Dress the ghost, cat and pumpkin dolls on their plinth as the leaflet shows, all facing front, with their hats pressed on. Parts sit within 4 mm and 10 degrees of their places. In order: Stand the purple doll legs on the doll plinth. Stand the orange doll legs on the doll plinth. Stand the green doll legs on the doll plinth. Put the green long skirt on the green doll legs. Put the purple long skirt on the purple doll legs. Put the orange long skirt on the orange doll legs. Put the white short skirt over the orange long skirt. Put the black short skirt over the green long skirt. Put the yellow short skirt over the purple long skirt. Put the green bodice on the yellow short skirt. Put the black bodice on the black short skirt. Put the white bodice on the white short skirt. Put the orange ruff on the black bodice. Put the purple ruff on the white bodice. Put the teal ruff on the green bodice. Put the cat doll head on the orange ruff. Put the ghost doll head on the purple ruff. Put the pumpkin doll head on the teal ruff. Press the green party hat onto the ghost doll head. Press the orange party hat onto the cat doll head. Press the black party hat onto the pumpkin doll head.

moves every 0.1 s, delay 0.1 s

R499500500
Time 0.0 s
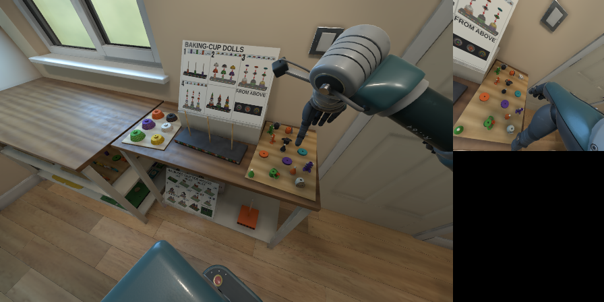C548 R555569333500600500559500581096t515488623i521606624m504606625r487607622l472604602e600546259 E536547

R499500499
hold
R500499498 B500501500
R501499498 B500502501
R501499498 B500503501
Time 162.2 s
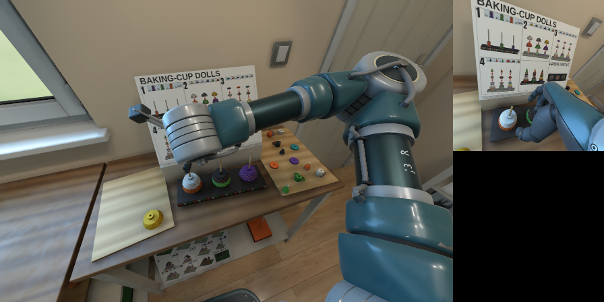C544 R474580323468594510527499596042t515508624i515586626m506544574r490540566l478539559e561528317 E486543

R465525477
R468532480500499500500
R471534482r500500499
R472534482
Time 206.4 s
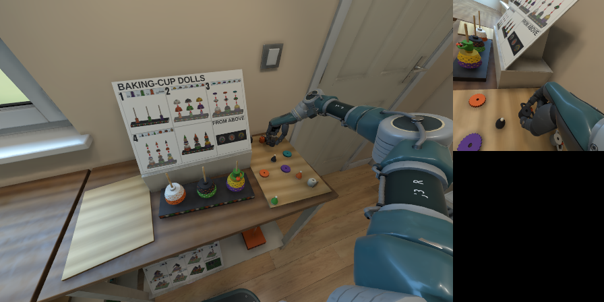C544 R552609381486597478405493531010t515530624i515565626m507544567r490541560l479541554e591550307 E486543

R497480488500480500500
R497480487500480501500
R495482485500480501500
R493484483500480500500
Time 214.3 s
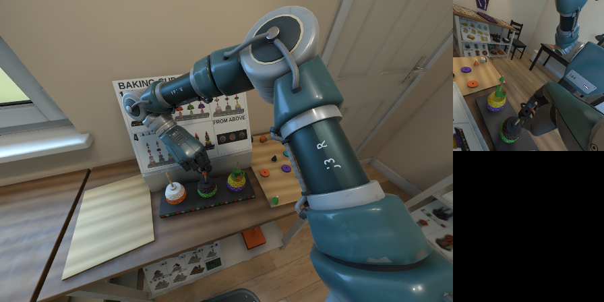C544 R482588326524597508571488430011t515529624i516564625m507544566r490542559l479541554e520516312 E486543

R499506499
R500506499
R500505498
R499504498
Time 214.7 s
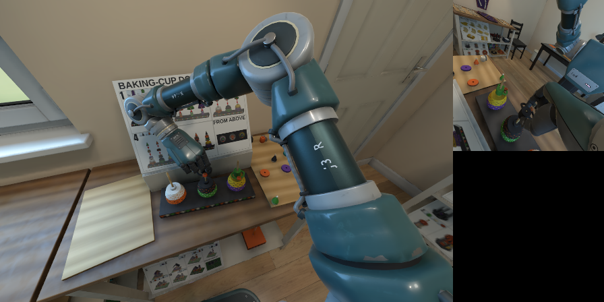C544 R482590326524597508571488430010t515529624i516564625m507544566r490542559l479541554e519517313 E486543

R499502499
hold
hold
hold
hold
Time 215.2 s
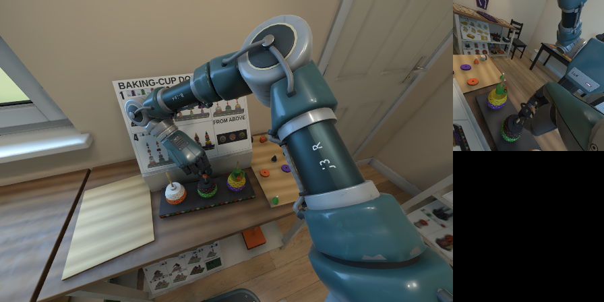C544 R482591326524597508570488430010t515529624i516564625m507544566r490542559l479541554e519518313 E486543

R500502499
R500506499
R500510499
R499512499
R499513498e496505501
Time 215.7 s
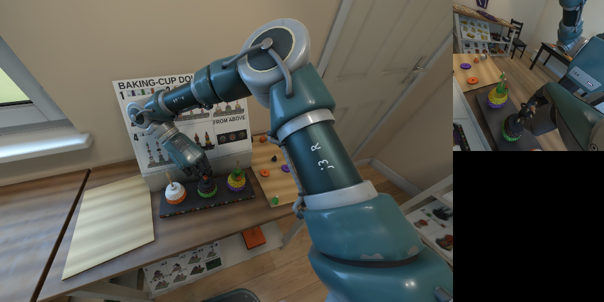C544 R482594326524597508570488430010t515529624i516564625m507544566r490542559l479541554e519519314 E486543

R499513498
R500511499
R500509500
R500507499
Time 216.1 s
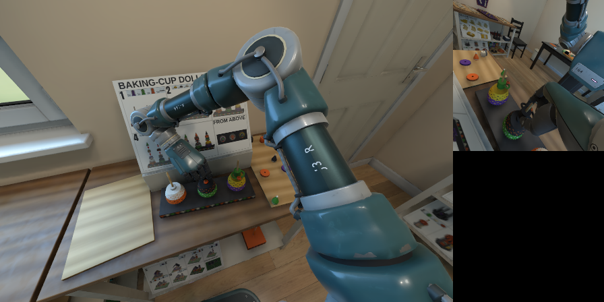C544 R482599326525597508571488430010t515529624i516564625m507544566r490542559l479541554e518521314 E486543

R500506499
R500504499
R499502499
R499501499
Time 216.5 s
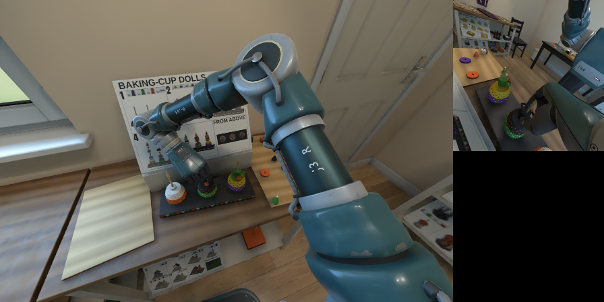C544 R482602326524597508570488430010t515529624i515564625m507544566r490542559l479541554e517523315 E486543

Rt500505499i500495499
Rt500502500i500498500
Rt500499500i500501500
Rt500499500
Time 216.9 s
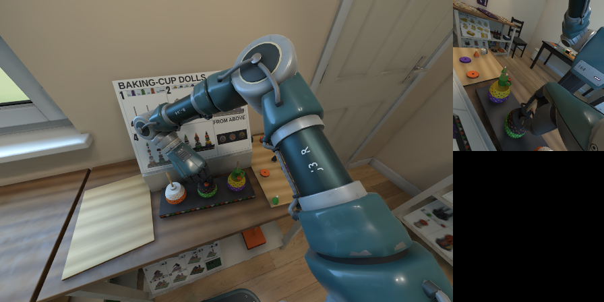C544 R482602326524597508570488430011t515529625i515565626m507544566r490542559l479541554e517523315 E486543

Rt500498500i500502500
Rt500497500i500502500
Rt500495500i500506500m500500501r500500501l500500501
Rt500495500i500507500m500499503r500500502l500499502
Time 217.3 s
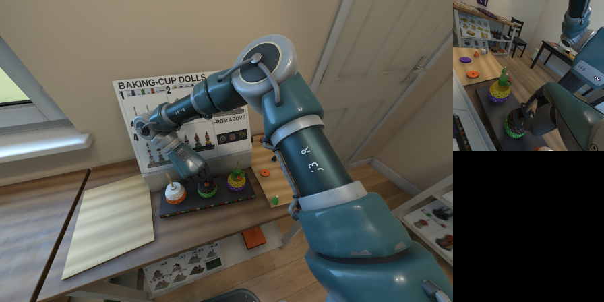C544 R482602326524597508570488430014t515526625i515567626m507544566r490542559l479541554e517523315 E486543

Ri500507500m499500506l500498503
Ri500502500m499500506r500500502l501498503
Ri500499500r500500502
Rm500500502l500500502
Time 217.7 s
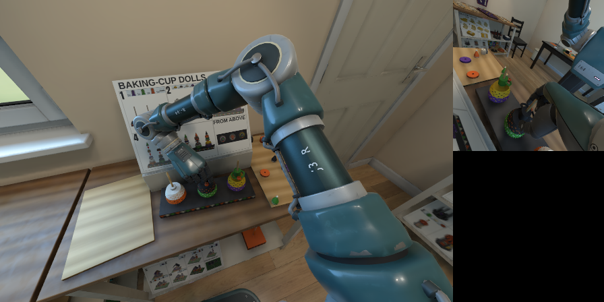C544 R482602326524597508570488430023t515522625i515574626m506544572r490542561l479539557e517523315 E486543

Rr500500502
Rm500500501
Rr500500502l500501501
hold
Rr500499501
R500499499
R500493499r500499501
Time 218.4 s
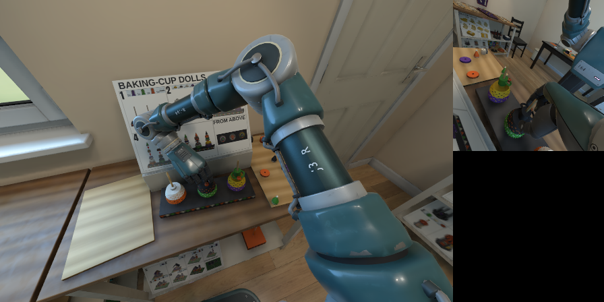C544 R482602326524597508570488430022t515521625i515573626m506544574r490541565l478539559e517523315 E486543

R499485498
R499473498
R502464499500501500500
R512461502501506501500
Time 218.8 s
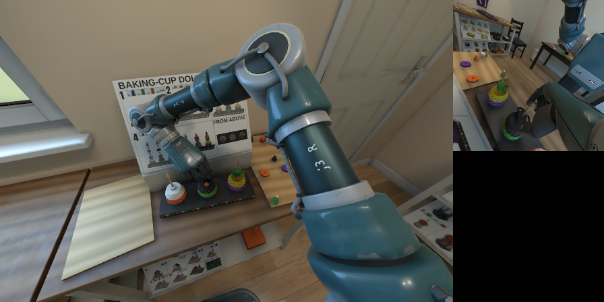C544 R482594326524597508570488430022t515521625i515573626m506544574r490540566l478539560e519520314 E486543

R524466506501512501500e526481495
R532477510501516500500
R534487511501519500500
R532495511502520500500
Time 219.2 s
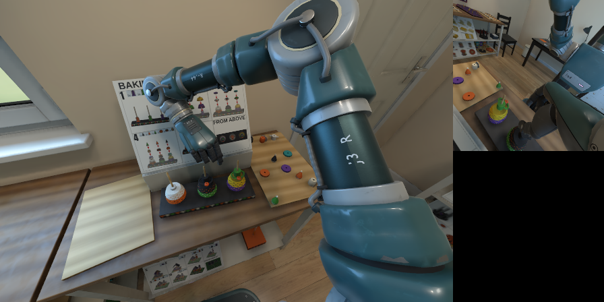C544 R492582329524597505556490418022t515521625i515573626m506544574r490540566l478539560e529512312 E486543

R530498511502519500500
R528500510501519500500
R528500511501520500500
R528500510502519500500
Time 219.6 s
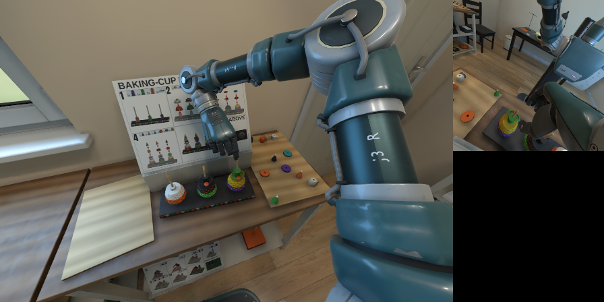C544 R505581334524597499530492405022t515521625i515573626m506544574r490540566l478539560e542512312 E486543

R528500510502519499500e530510501
R527499510501519499500e530511501
R526499510501520500500e530513501
R523499510501519500500e528515501
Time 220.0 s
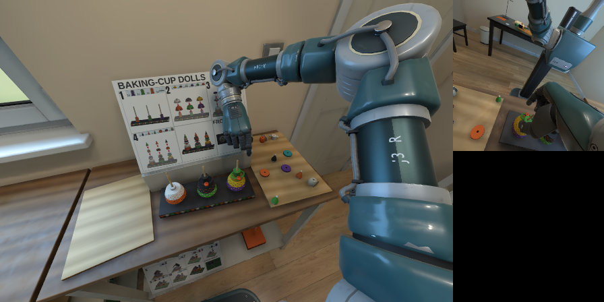C544 R517581339524597494502494400022t515521625i515573626m506544574r490540566l478539560e555515312 E486543

R521501510501519500500
R520503511500519500500
R519503511500520500500e521517501
R519503512500519499500e520518500
